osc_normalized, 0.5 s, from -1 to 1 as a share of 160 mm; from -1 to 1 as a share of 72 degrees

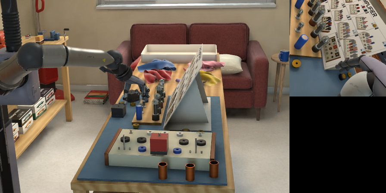R 543 -80 159, -2 1 -100, 76 66 0, 74, tips 12 -4 104, 20 82 106, 6 83 106, -8 34 55. Base. Camera 804 -1705 718, -13 94 -31, 99 13 -3

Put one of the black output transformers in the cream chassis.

[-0.318, 0.631, -0.043, -0.007, -0.007, 0.260, -0.84, 0.000, 0.000, 0.000, 0.000, 0.000, 0.000, 0.000, 0.000, 0.000, 0.000, 0.000, 0.000, 0.000, 0.000, 0.000]
